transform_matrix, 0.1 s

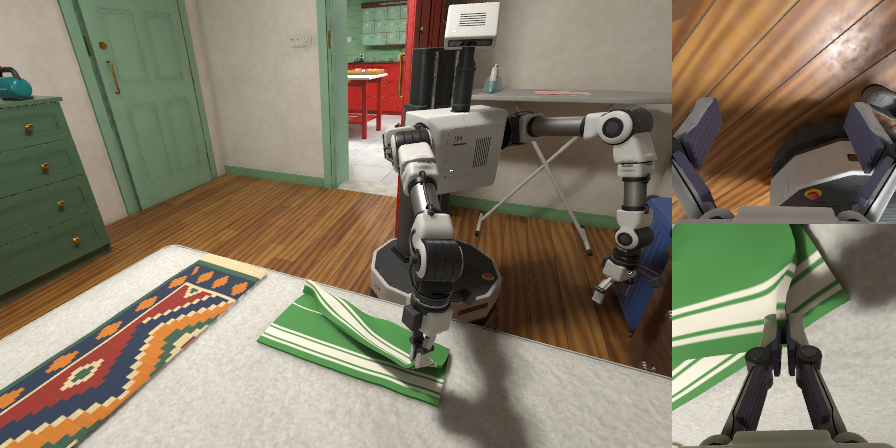R 688 -525 581, 2 -9 -100, 99 13 1, 3. L 563 248 407, 0 0 -100, 0 -100 0, 96. Camera 1101 -828 1122, -85 29 -45, 33 94 -3
right matrix: -0.132 0.991 0.017 0.688 0.987 0.133 -0.091 -0.525 -0.092 0.005 -0.996 0.581; gripper: 0.003
left matrix: 1.000 0.000 0.000 0.563 0.000 -1.000 0.003 0.248 0.000 -0.003 -1.000 0.407; gripper: 0.096

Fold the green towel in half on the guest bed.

right matrix: -0.133 0.987 0.091 0.704 0.986 0.141 -0.084 -0.524 -0.096 0.079 -0.992 0.561; gripper: 0.006
left matrix: 1.000 0.001 -0.001 0.563 0.001 -1.000 0.003 0.248 -0.001 -0.003 -1.000 0.407
